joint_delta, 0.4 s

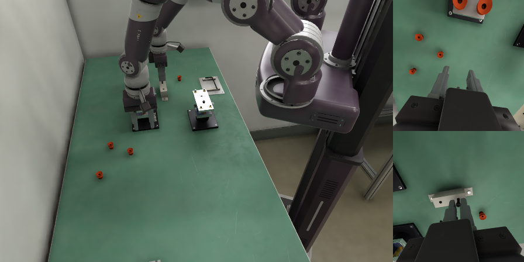R joints -6 69 13 57 0 40 -25, 570 -137 886, -1 0 -100, 50 -86 0, 12. L joints 4 49 8 101 0 20 -64, 464 219 947, 0 0 -100, -86 -51 0, 40. Torso joints 830. Base. Camera 74 808 1554, 25 -69 -68, -94 -34 -1

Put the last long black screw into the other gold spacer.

R501484504512501495483488 B500500500
